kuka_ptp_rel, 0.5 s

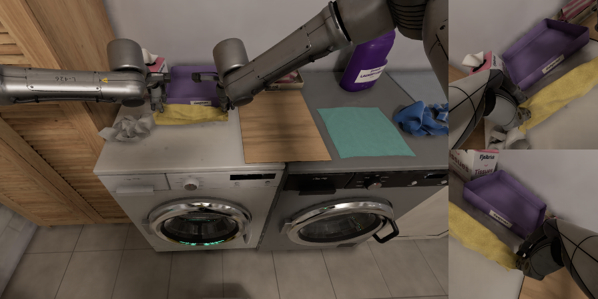R joints 108 31 -119 98 66 -47 104, 712 0 90, -7 -1 -100, 100 0 -7, 0, tips 18 48 132, 25 63 135, 6 60 134, -11 57 131. L joints 79 60 -88 107 54 -61 77, 711 212 90, -7 1 -100, -100 0 7, 0, tips 18 -47 133, 25 -62 136, 6 -59 135, -11 -54 132. Torso joints 700. Base. Head 0 49. Camera 135 2 546, 66 0 -76, 0 -100 0

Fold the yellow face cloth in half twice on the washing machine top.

R: PTP_REL {A1 -2.85, A2 0.67, A3 -1.68, A4 6.04, A5 -18.08, A6 -5.31, A7 14.84}
L: PTP_REL {A1 -5.95, A2 1.55, A3 -0.16, A4 5.71, A5 -16.54, A6 -0.24, A7 9.41}
L: GRIP(0.4)
SET_torso({t1 2.4})
